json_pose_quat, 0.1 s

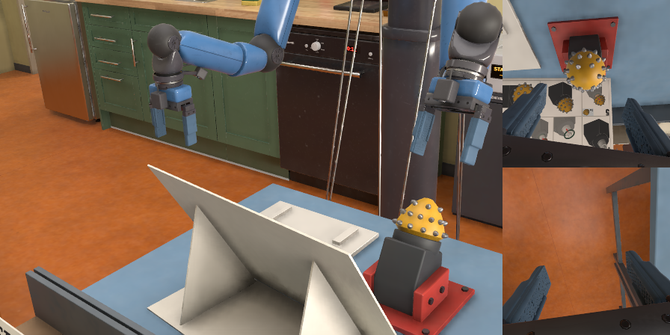R 543 -261 929, 0 0 -100, 0 100 0, 94. L 517 389 1023, 50 0 -87, 22 97 13, 94. Camera 1465 814 1449, -68 -62 -40, -65 76 -6
{"right": {"position": [0.543, -0.261, 0.929], "rotation": [0.000, 0.000, -1.000, 0.000], "gripper": 0.094}, "left": {"position": [0.517, 0.389, 1.023], "rotation": [0.257, 0.126, 0.958, 0.034], "gripper": 0.094}}

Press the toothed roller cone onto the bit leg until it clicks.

{"done": true}
